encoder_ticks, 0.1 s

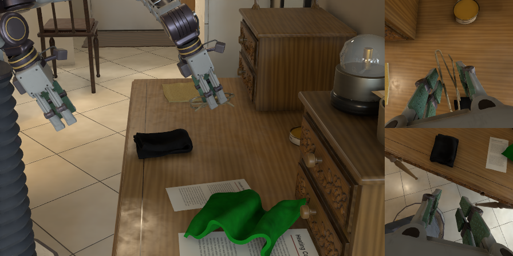R joints 89 22 -91 120 -107 67 48, 406 136 149, 19 40 -90, 80 -59 -10, 44. L joints 112 83 -119 111 65 -82 -87, 530 532 115, 20 36 -91, 88 -48 0, 43. Torso joints 259. Camera 1388 -531 627, -60 69 -41, 75 66 0
3060,2300,1007,3408,833,2809,2599,44,3318,2988,689,3311,2782,1119,1055,43,259

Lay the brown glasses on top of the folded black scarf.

3061,2300,1009,3408,834,2810,2599,44,3337,2967,667,3384,2787,1098,1112,33,258
